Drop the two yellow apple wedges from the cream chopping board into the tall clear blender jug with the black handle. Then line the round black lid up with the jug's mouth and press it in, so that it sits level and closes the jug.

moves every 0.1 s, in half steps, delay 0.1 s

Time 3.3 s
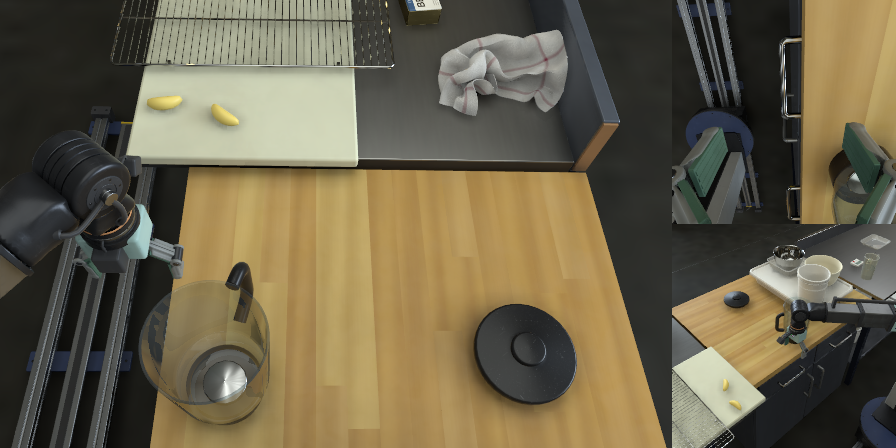C560 R440679338498600502600502504096e424624317

hold
B504500500
B513500500
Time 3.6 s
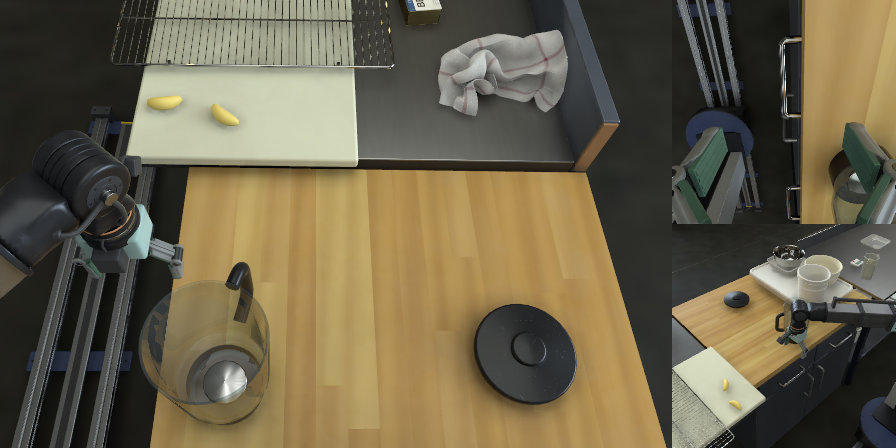C560 R440679338498600502600502504096e424624317

B527500500
B540500500
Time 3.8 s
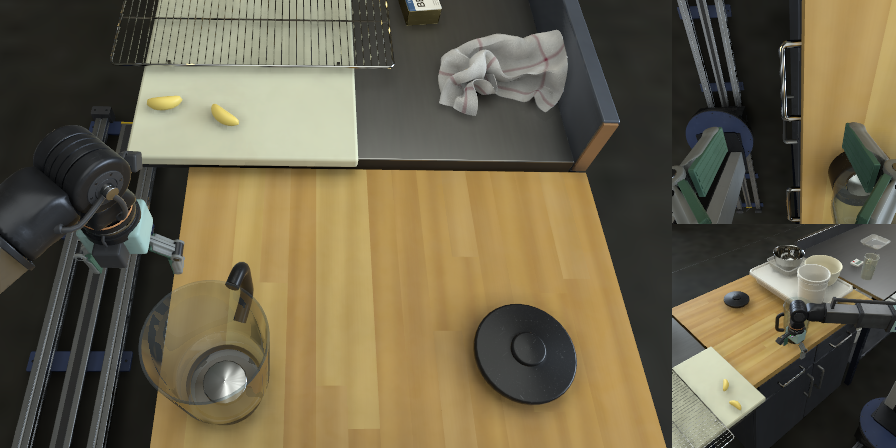C560 R440679343498600502600502504096e424624322

B551500501
B559500501
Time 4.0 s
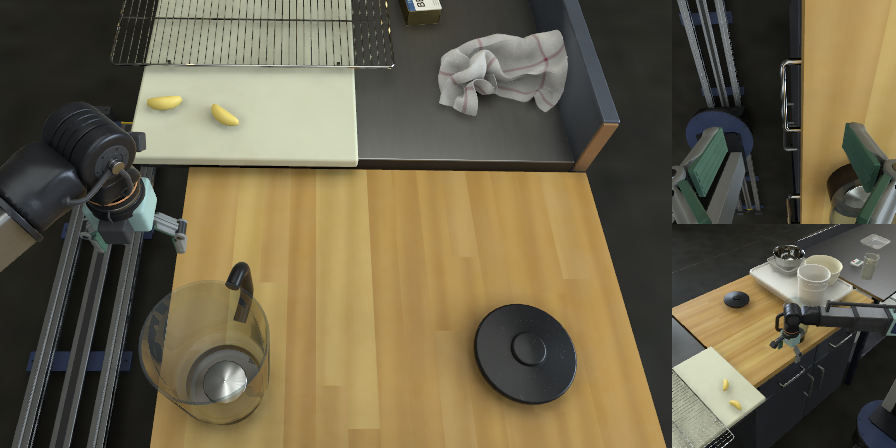C560 R440679354498600502600502504096e423624333

B564500500
B565500500
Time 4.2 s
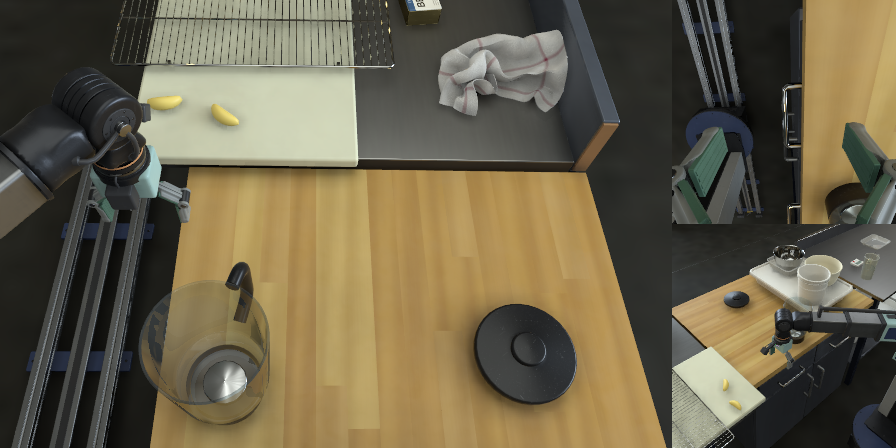C560 R439679367498600502600502504096e423624346

B563500501
B558500501
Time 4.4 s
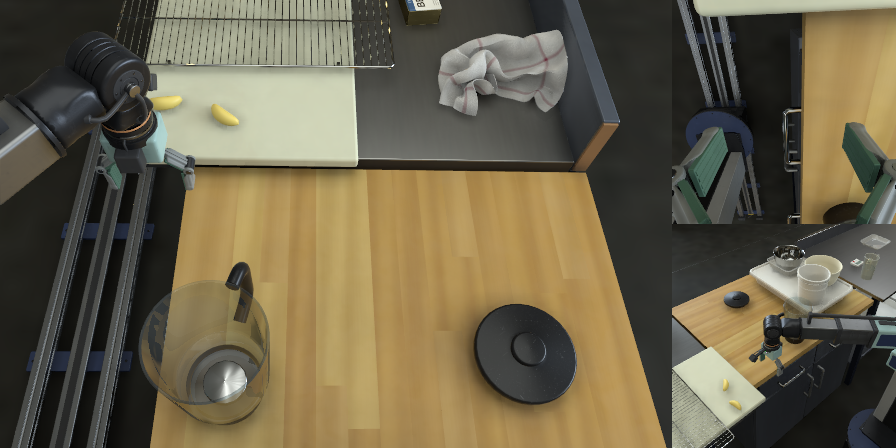C560 R439679381498600502600502504096e422624360

B551500500
B541500500
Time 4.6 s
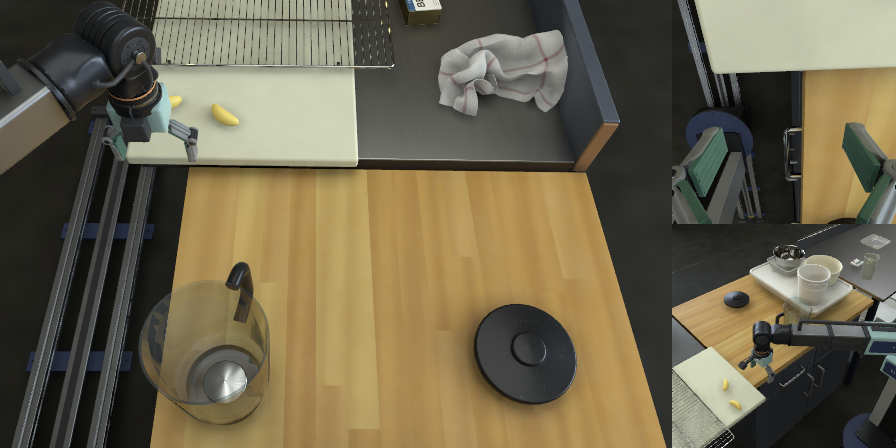C560 R438679393498600501600502504096e422624371

B530500500
B516500500
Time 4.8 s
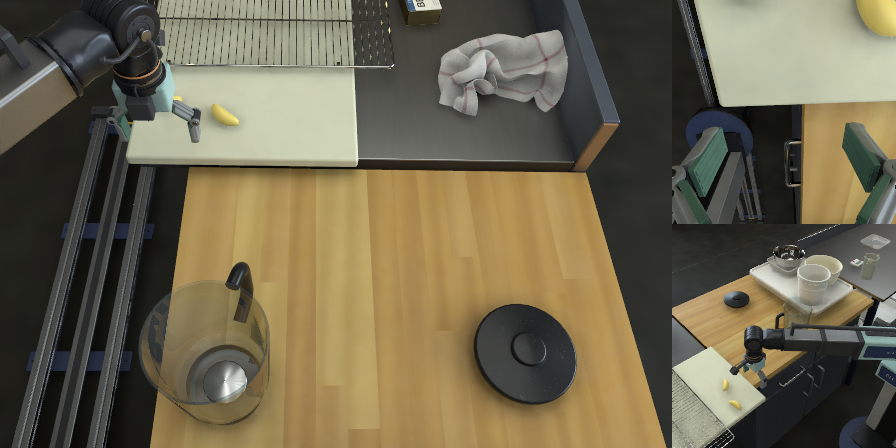C560 R438680400498600501600502504096e422624378

hold
hold
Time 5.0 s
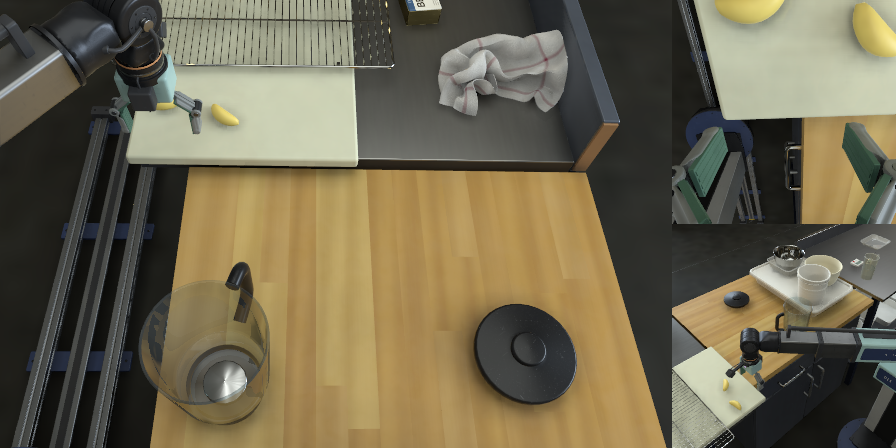C560 R438679401498600501600502504096e422624380

hold
hold
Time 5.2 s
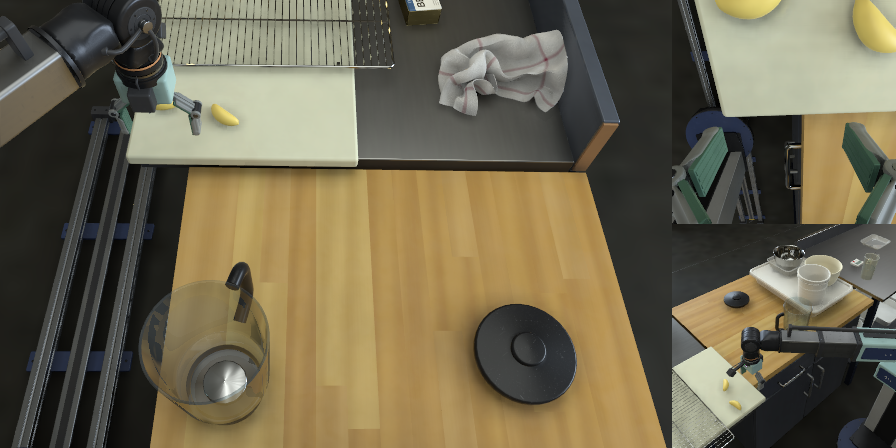C560 R438679400498600502600502504096e422624379

hold
hold
R497490513500520500462
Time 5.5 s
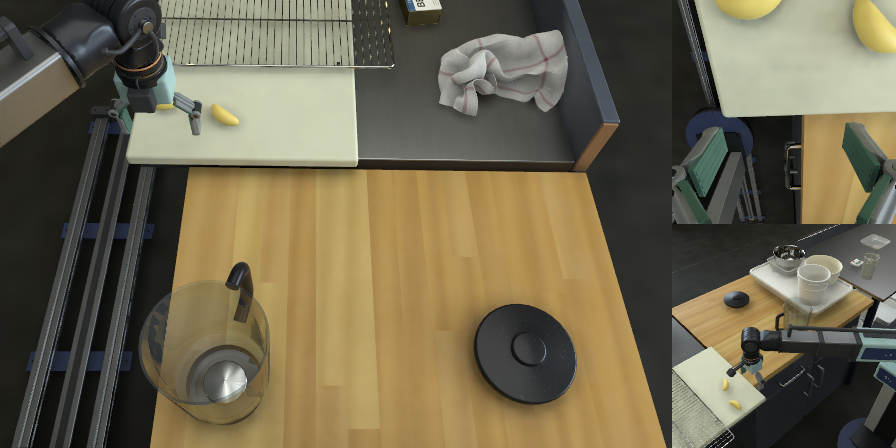C560 R438679400498600502600502504096e422624379

R492480525500540500500
R489474533500562500500
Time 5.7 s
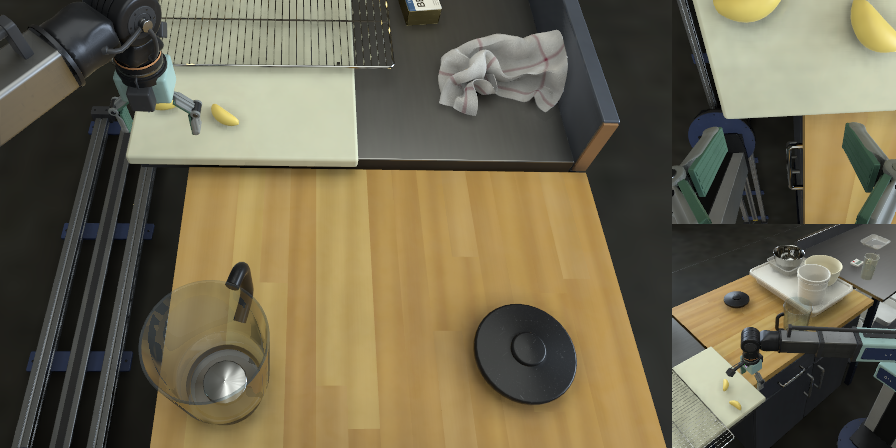C560 R438678402498600502600502496090e421623381

R491476535500572500500
R492480533500578500500
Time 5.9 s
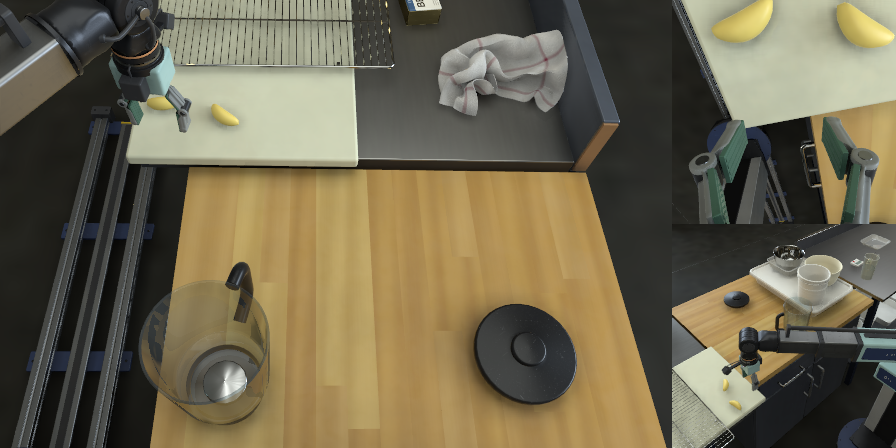C560 R437676405499600502597502476058e421621384

R492484533500582500500
R489486533500582500500
